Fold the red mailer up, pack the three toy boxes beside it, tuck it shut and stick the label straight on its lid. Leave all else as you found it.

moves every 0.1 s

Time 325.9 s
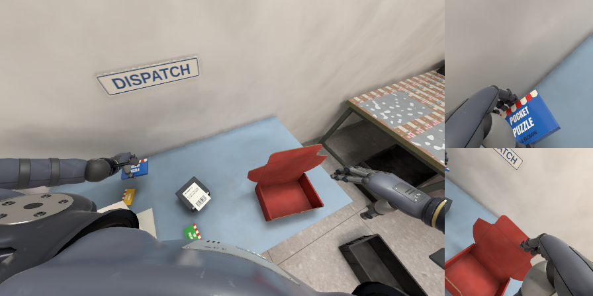C555 R589602284493598520459479589096t515488623i521606624m504607625r488607622l472604602e626529184 L400651329500600500524500403074t515494624i521405625m504405625r488405621l472409609e366544266

L544500503500515500500
L545500503500515500500
L546501502500515499500
L545501501500515499500
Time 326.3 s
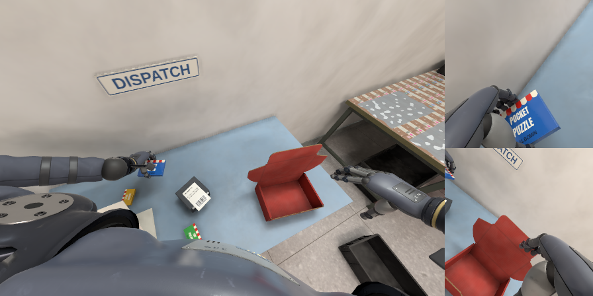C555 R589602284493598520459479589096t515488623i521606624m504607625r488607622l472604602e626529184 L420652330500600500501500400074t515494624i521405625m504405625r488405621l472409609e367550272

L546501501500516500500
L545501500500516500500
L544501498500515499500
L543502497500515499500e510517520
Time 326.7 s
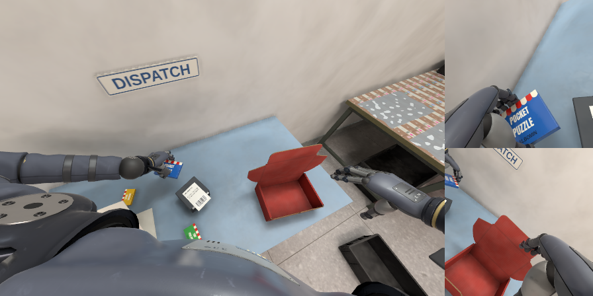C555 R589602284493598520459479589096t515488623i521606624m504607625r488607622l472604602e626529184 L439652330500600500478500402074t515494624i521405625m504405625r488405621l472409609e370559279

L542502495500515500500
L541500493501515500500
L540501489500515500500
L540502486500514500500
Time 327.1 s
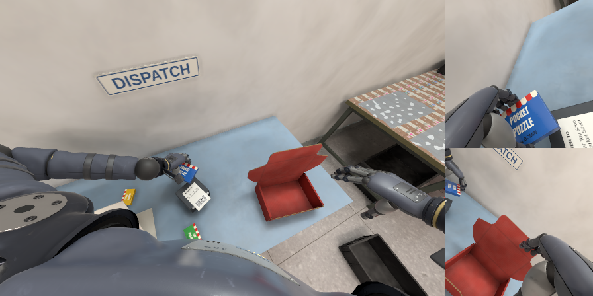C555 R589601284493598520459479589096t515488623i521606624m504607625r488607622l472604602e625529183 L456653326500600500457500410074t515494624i521405625m504405625r488405621l472409609e375566287

L539502483500513500500
L539501479500513499500
L538500477500514499500
L538500476500514500500
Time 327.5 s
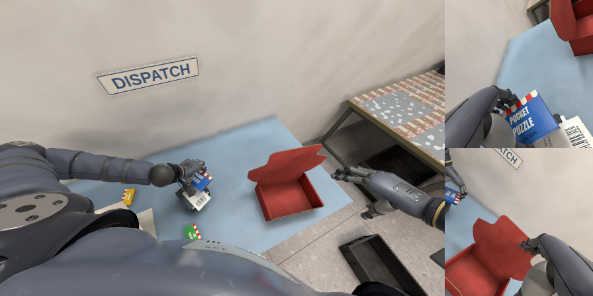C555 R589601284493598520459479589096t515488623i521606624m504607625r488607622l472604602e625529183 L473653317500600500440500420074t515494624i521405625m504405625r488405621l472409609e381574294

L538501475500513500500
L538501473500513500500e525520517
L538501473500514500500
L538501475500514500500
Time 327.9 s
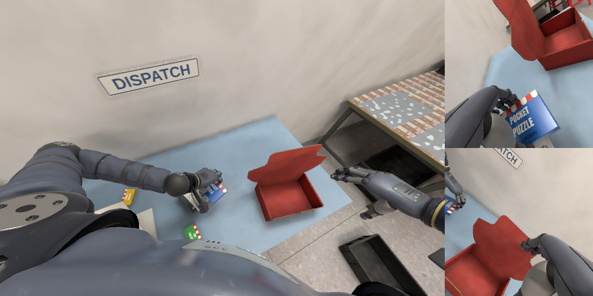C555 R589602284493598520459479589096t515488623i521606624m504607625r488607622l472604602e626529184 L490654306500600500425500434074t515494624i521405625m504405625r488405621l472409609e392584301

L538502479500513500500
L540501481500512500500e536517518
L542500483500512500500
L544499485500511499500
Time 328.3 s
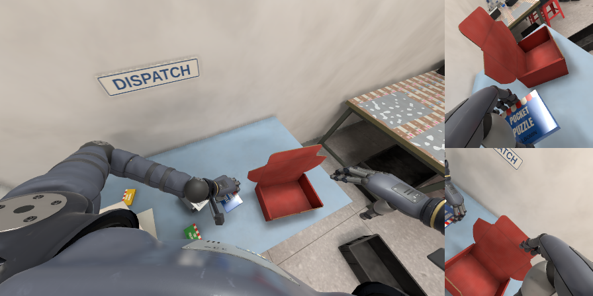C555 R589602284493598520459479589096t515488623i521606624m504607625r488607622l472604602e626529184 L507655298500600500414500448074t515494624i521405625m504405625r488405621l472409609e407592309

L544501486499510499500
L544501487500510500500e546510515
L543501490500511500500
L543501494500511500500
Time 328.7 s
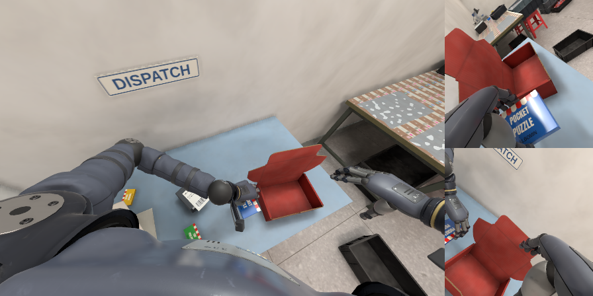C555 R589602284493598520459479589096t515488623i521606624m504607625r488607622l472604602e626529184 L526656294500600500407500462074t515494624i521405625m504405625r488405621l472409609e426597315

L543500499500510499500
L542499503500509499500
L541499506500506499500e539495508
L541501508500503500500
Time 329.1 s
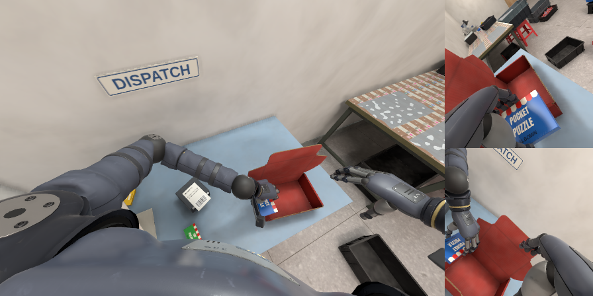C555 R589602284493598520459479589096t515488623i521606624m504607625r488607622l472604602e626529184 L544656295500600500404500473074t515494624i521405625m504405625r488405621l472409609e444596318

L541501510500502500500
L541500512500502499500
L541500514500502499500t501479499i499511501r501505501
L542500515
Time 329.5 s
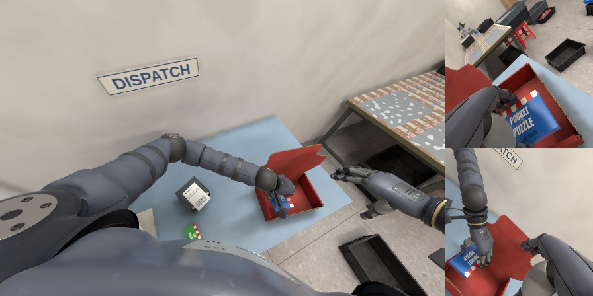C555 R589602284493598520459479589096t515488623i521606624m504607625r488607622l472604602e626529184 L562656301500600499403500476074t515494624i521405625m504405625r488405622l472409609e460594318

L541500515500502500500e538490496
L537500513e533495492
L529500511501501499500r500503500e523505488
L521501507e515510487
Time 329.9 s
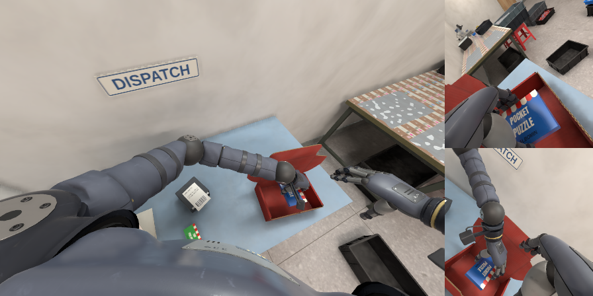C555 R589602284492598520459479589096t515488623i521606624m504607625r488607622l472604602e625529184 L576657306500600500402500478074t515494625i520405625m504405625r488405622l472409609e473593315

L510501504
hold
hold
hold
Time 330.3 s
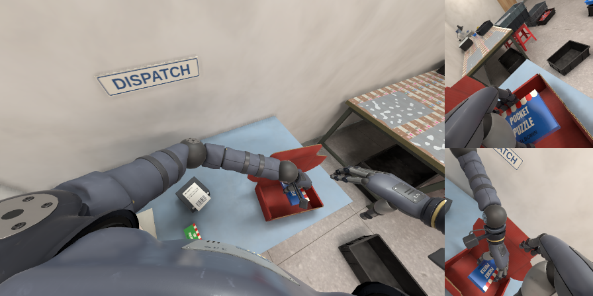C555 R589602284493598520459479589096t515488623i521606624m504607625r488607622l472604602e626529184 L578657307500600500402500478074t515494625i520405625m504405625r488405622l472409609e476594313

L501506501500501500500e500509493
L502514502e500516487
L500522502
L500526502
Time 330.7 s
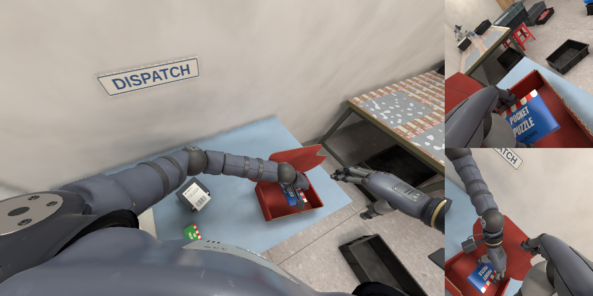C555 R589602284493598520459479589096t515488623i521606624m504607625r488607622l472604602e626529184 L578664308500600500402500479074t515494625i520405625m504405625r488405622l472409609e476599309

L500530501
L501533500
L501532500
L501528500
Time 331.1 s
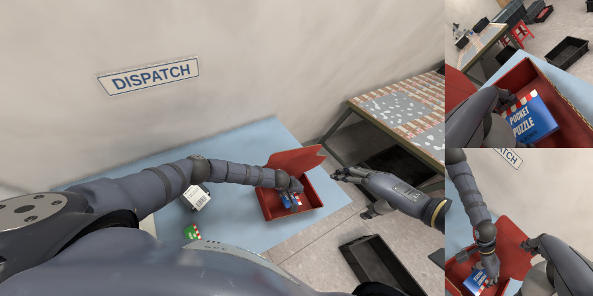C555 R589602284493598520459479589096t515488623i521606624m504607625r488607622l472604602e626529184 L579677308500600500402500479074t515494625i520405625m504405625r488405622l472409609e478603304

L500522499t499479498r501504501
L499516500e503509488
L499509500500501500500
hold
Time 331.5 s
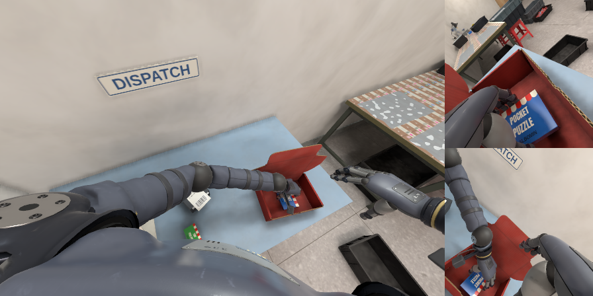C555 R589602284493598520459479589096t515488623i521606624m504607625r488607622l472604602e626529184 L579683308500600500402500480074t515494624i520405625m504405625r488405622l472409609e480606299

hold
Lr500503500
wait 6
L500502500
L500504500
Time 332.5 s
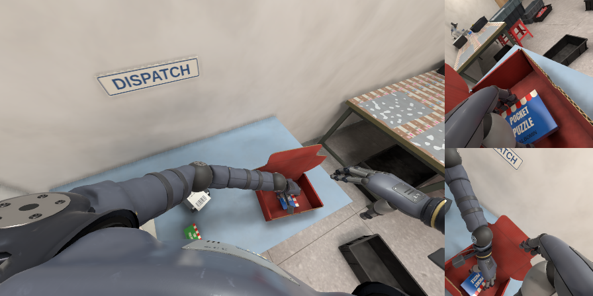C555 R589602284493598520459479589096t515488623i521606624m504607625r488607622l472604602e626529184 L579684308500600500402500480074t515494624i520405625m504405625r488405622l472409609e481606299

L500504500
L500503500
L500500500
hold
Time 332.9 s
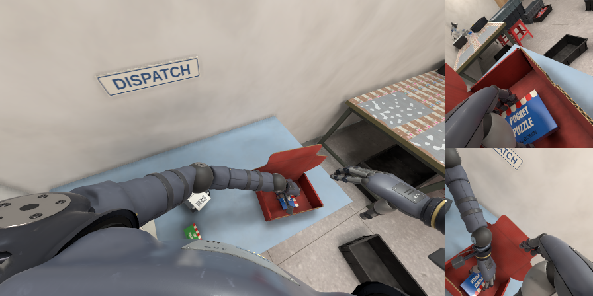C555 R589602284493598520459479589096t515488623i521606624m504607625r488607622l472604602e626529184 L579685308500600500402500480074t515494624i520405625m504405625r488405622l472409609e481606299

hold
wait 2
L499500500
Lt500485499i500508501m500504500l500499500
Lt500496500i500502500m500501500r500501500
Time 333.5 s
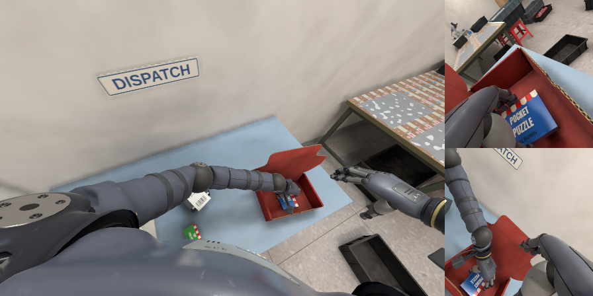C555 R589602284493598520459479589096t515488623i521606624m504607625r488607622l472604602e626529184 L579684308500600500402500480074t515494624i520405625m504405625r488405622l472409609e481606299

Lt500501500i500499500m500499500r500499500
Lt500502500i500498500m500498500r500497500l500498499
Lt500503500i500497500m500496500r500496500l500497499
Lt500505500i500496500m500495500r500495500l500495498
Lt500513500i500494500m500491500r500493500l500490496
Li500496500m500494500r500494500
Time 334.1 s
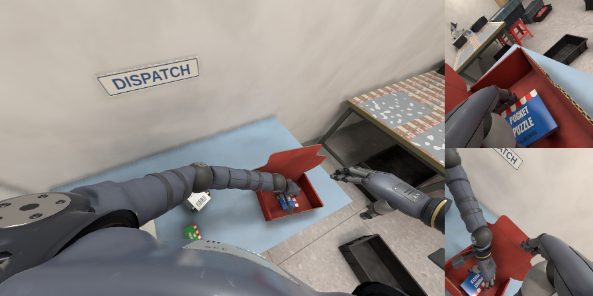C555 R589602284493598520459479589096t515488623i521606624m504607625r488607622l472604602e626529184 L579685308500600500402500480089t515502625i520399625m504398625r488398622l472403606e481606299

Lm500499500r500498500
hold
L500499500l499498499
L500498500
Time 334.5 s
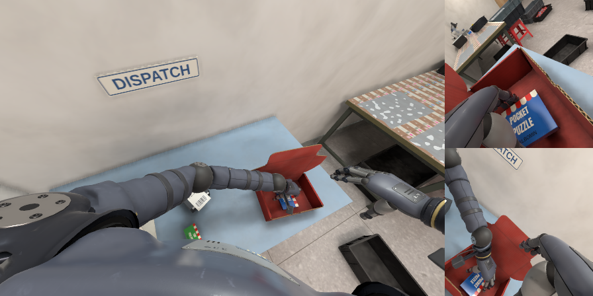C555 R589602284493598520459479589096t515488623i521606624m504607625r488607622l472604602e626529184 L579684308500600500402500480096t515510624i520397625m504397625r488396622l473399604e481606299

L500495501
L501487501
L501478500
L500466500
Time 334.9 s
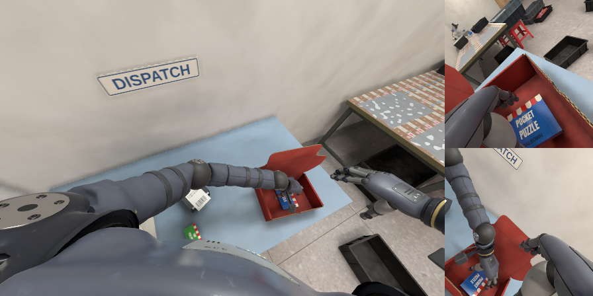C555 R589602284493598520459479589096t515488623i521606624m504607625r488607622l472604602e626529184 L579678308500600500402500480096t515510624i520397625m504397625r488396622l472398604e479605301

L499458500
L499459500
L499466499
L495477498e494492511
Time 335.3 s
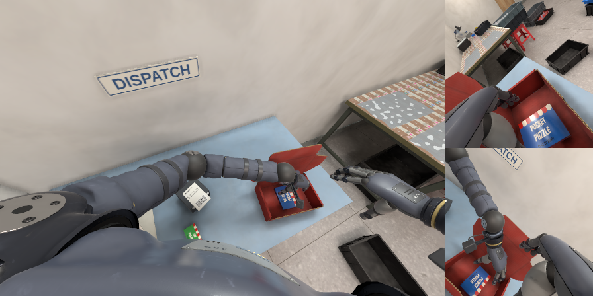C555 R589602284493598520459479589096t515488623i521606624m504607625r488607622l472604602e626529184 L579661308500600500402500480096t515510624i520397625m504397625r488396622l472398604e476602307

L489487496
L476493492
L464494488
L454495485
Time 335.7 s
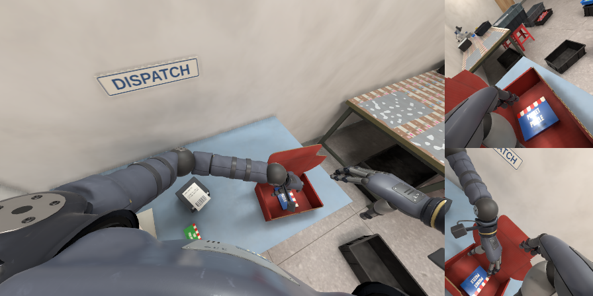C555 R589602284492598520459479589096t515488623i521606624m504607625r488607622l472604602e625529184 L567658304500600500402500480096t515510624i520397625m504397625r488396622l472398604e466602310

L448496483
L445496483e449504503
L446497484
L451498488500499501500
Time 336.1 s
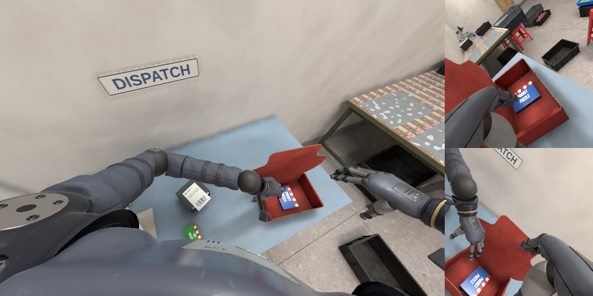C555 R589602284492598520459479589096t515488623i521606624m504607625r488607622l472604602e626529184 L544656297501600500402501479096t515510624i520397625m504397625r488396622l472398604e444605311

L455499493
L457499500500498501500
L457500505499497500500e458490498
L458500510499497500500
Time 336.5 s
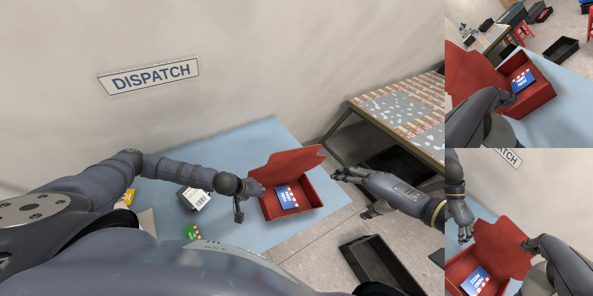C555 R589602284492598520459479589096t515488623i521606624m504607625r488607622l472604602e626529184 L526655297501600500403501476096t515510624i520397625m504397625r488396622l472398604e425603309

L458499513500497501500
L457499515500497501500
L456499516500497500500
L457498516500497500500
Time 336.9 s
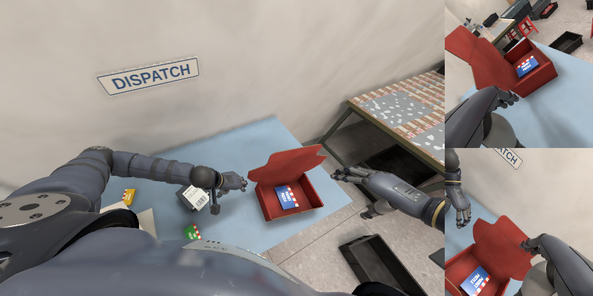C555 R589602284492598520459479589096t515488623i521606624m504607625r488607622l472604602e626529184 L507655304500600501404500471096t515510624i520397625m504397625r488396622l472398604e407595306

L458498515500497500500
L458497515500499500500e464469490
L457498516500501501500
L457499519500502501500
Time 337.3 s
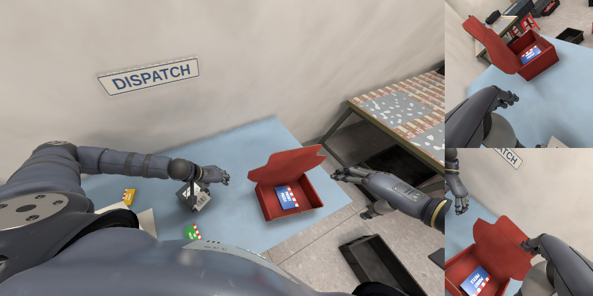C555 R589602284493598520459479589096t515488623i521606624m504607625r488607622l472604602e626529184 L489654310500600501404500471096t515510624i520397625m504397625r488396622l472398604e391583301

L457500522499503500500
L457499523
L457498523500502500500i501500500
L456496522500502500500
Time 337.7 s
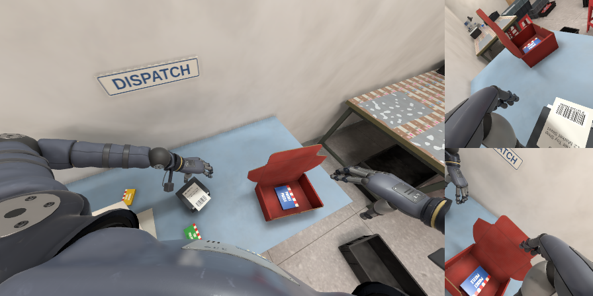C555 R589602284493598520459479589096t515488623i521606624m504607625r488607622l472604602e626529184 L470653320500600500403500474096t515510624i521397625m504397625r488396622l472398604e381569296

L456494522500502500500
L457495520500503501500i500499500
L458496517500503501500
L459497513500502500500
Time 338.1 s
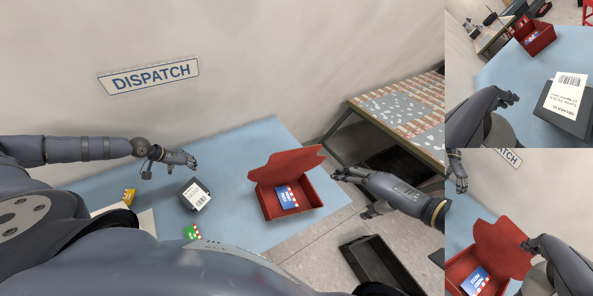C555 R589602284493598520459479589096t515488623i521606624m504607625r488607622l472604602e626529184 L452651328500600501403500477096t515510624i521397625m504397625r488396622l472398604e374560289

L460499508500502500500
L461500503500503500500
L462500498500503500500
L464500493500503500500
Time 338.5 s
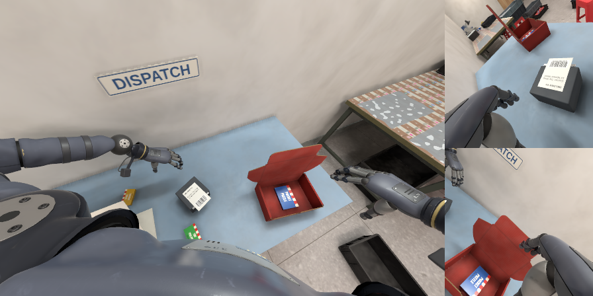C555 R589602284493598520459479589096t515488623i521606624m504607625r488607622l472604602e626529184 L435651328500600501402500481096t515510624i521397625m504397625r488396622l472398604e370556281

L465502489500503500500
L464503487500503500500
L462503485499503501500
L461504484499504501500
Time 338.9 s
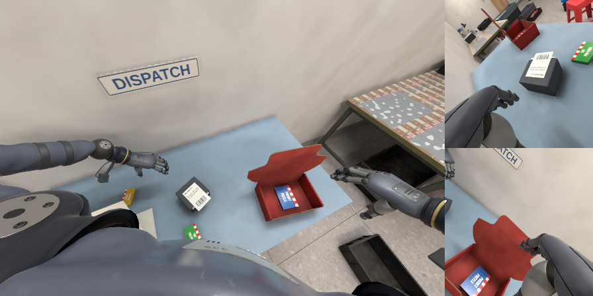C555 R589602284493598520459479589096t515488623i521606624m504607625r488607622l472604602e626529184 L420652323500600500401500485096t515510624i521397625m504397625r488396622l472398604e367551273

L461507484500504500500
L460509484500503500500
L459509483500503500500
L459509483500503500500
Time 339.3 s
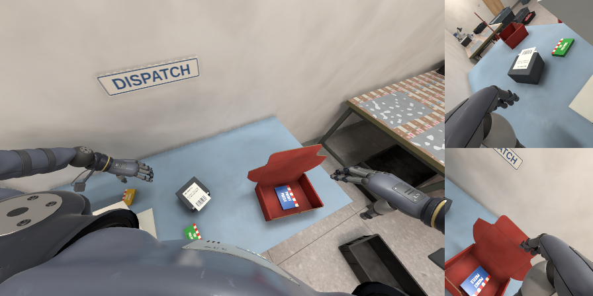C555 R589602284493598520459479589096t515488623i521606624m504607625r488607622l472604602e626529184 L402656315500600500400500490096t515510624i521397625m504397625r488396622l472398604e366548268

L458509483500503500500
L460508483500503501500
L463507484500503501500
L471507486500503500500
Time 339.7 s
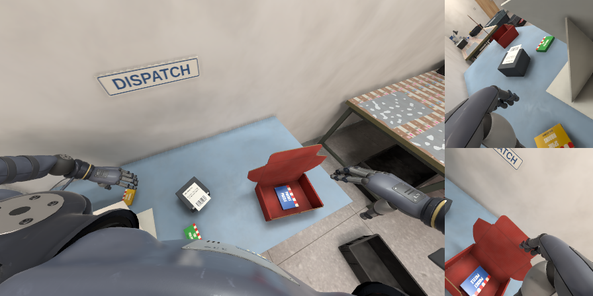C555 R589602284493598520459479589096t515488623i521606624m504607625r488607622l472604602e626529184 L386659308500600501400500494096t515510624i521397625m504397625r488396622l472398604e366546266

L479505490
L490503496
L497501499
hold
hold
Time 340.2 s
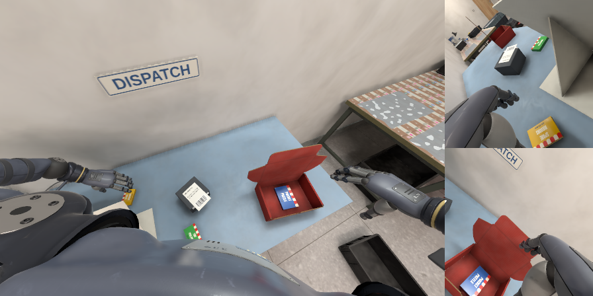C555 R589602284493598520459479589096t515488623i521606624m504607625r488607622l472604602e626529184 L382660307500600501400500495096t515510624i521397625m504397625r488396622l472398604e366547267

hold
L500501500t500499500i500501500m500501500l500501500
L499509500t500493501i500506500m500505500r500508500l500504502
L499517501499500500500r500510500l500504502
L500515501t500494500i500505500m500505500r500504500l500504502
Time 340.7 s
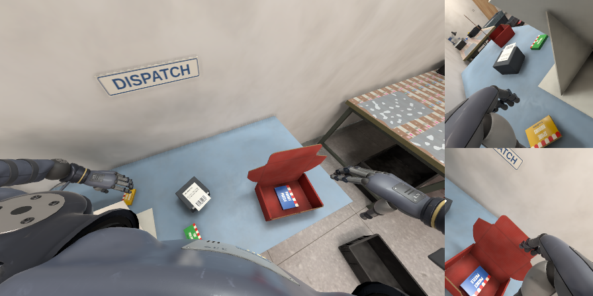C555 R589602284493598520459479589096t515488623i521606624m504607625r488607622l472604602e626529184 L382664307500600500400500495088t515504625i521402625m504401625r488403622l473403606e366549269

L500510500t500496500i500504500m500505500r500503500
L499506500t500501500i500501500m500501500
L499505500500501501500t500494501i500505501m500502500
L499505501t500498500i500502500m500502500
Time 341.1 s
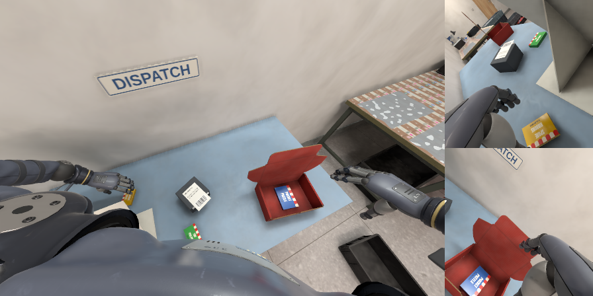C555 R589602284493598520459479589096t515488623i521606624m504607625r488607622l472604602e626529184 L382667307500600500400500496082t515502625i521405625m504404625r488405622l473405607e367552272

L500506501t500493500i500504500
L501507501t501487500i500506500m500504500
L500510500t500502500i500499500m500501500
L499513499i500497500e503511506
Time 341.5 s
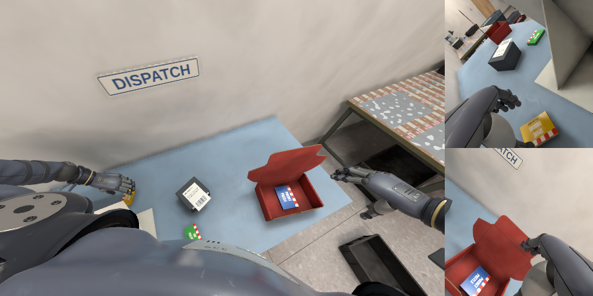C555 R589602284493598520459479589096t515488623i521606624m504607625r488607622l472604602e626529184 L382670307499600500400499496067t515491625i521411626m504407625r488406622l473405607e368554274

L499513499
L499510498
hold
hold
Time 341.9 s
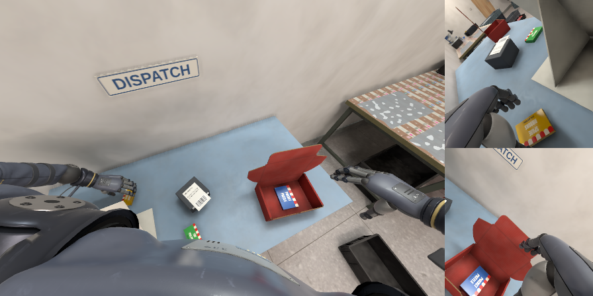C555 R589602284493598520459479589096t515488623i521606624m504607625r488607622l472604602e626529184 L381674307499600500400499496078t515500625i521407626m504407625r488406622l473405607e368557274

L501506501
L501514500e502515499
L501519500
L499521500
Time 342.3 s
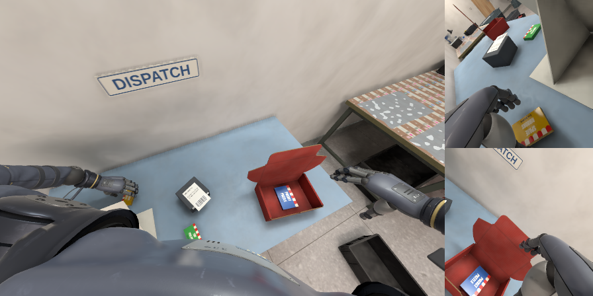C555 R589602284493598520459479589096t515488623i521606624m504607625r488607622l472604602e626529184 L381679307499600499400499496078t515500625i521407626m504407625r488406622l473405607e369563274

L500517501e503519498
L500509499
L500502499
hold
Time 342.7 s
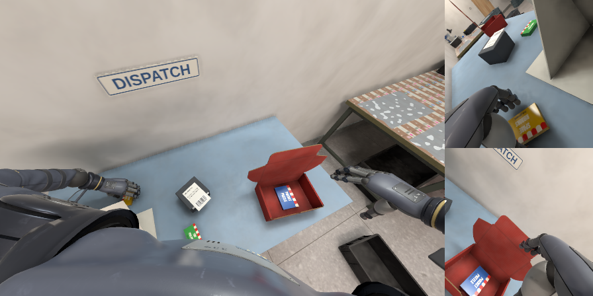C555 R589602284493598520459479589096t515488623i521606624m504607625r488607622l472604602e626529184 L382683307499600500400499496078t515500625i521407626m504407625r488406622l473405607e370567274

hold
hold
hold
L500502500
L500503500
